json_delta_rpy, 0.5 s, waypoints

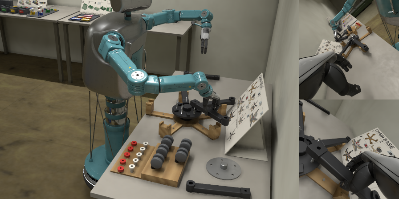R 610 -244 126, 0 0 -100, 61 79 0, 28, tips 15 23 124, 24 66 126, 6 66 125. L 466 344 240, 1 0 -100, -26 97 0, 54, tips 16 -12 125, 24 -81 126, 6 -81 126. Base. Camera 751 -1742 941, -26 85 -46, 95 30 2

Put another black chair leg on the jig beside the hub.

{"right": {"position": {"x": 0.1, "y": 0.0, "z": 1.5}, "grip": 0.13, "thumb": {"thumb_x": 3.2, "thumb_y": 29.0, "thumb_z": -9.9}, "index": {"index_x": -2.2, "index_y": -14.1, "index_z": -4.3}, "middle": {"middle_x": -0.2, "middle_y": -15.1, "middle_z": -6.1}}, "left": {"position": {"x": -0.1, "y": 0.1, "z": 0.1}, "grip": 0.57, "thumb": {"thumb_x": 0.1, "thumb_y": 0.5, "thumb_z": 0.0}, "index": {"index_x": 0.0, "index_y": 0.6, "index_z": 0.0}, "middle": {"middle_x": 0.0, "middle_y": 0.7, "middle_z": 0.0}}}
